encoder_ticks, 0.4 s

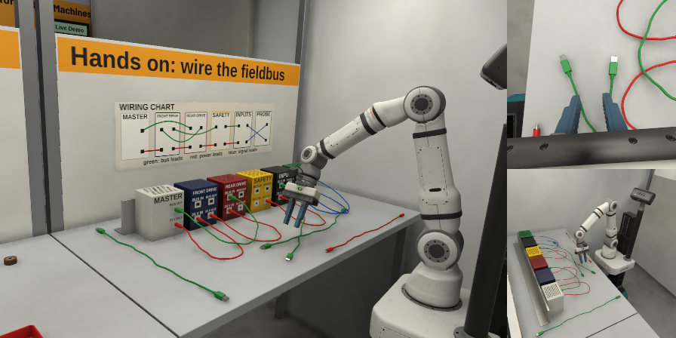R joints -5 9 120 35 54 -107, 469 140 83, 1 46 -89, 100 0 1, 30. Torso joints 382. Base. Camera -142 1169 510, 59 -78 -21, -79 -61 6
1990,2145,3413,2443,2661,833,30,382,0,0,2048

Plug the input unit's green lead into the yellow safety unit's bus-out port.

1894,2170,3438,2454,2651,748,30,382,0,0,2048
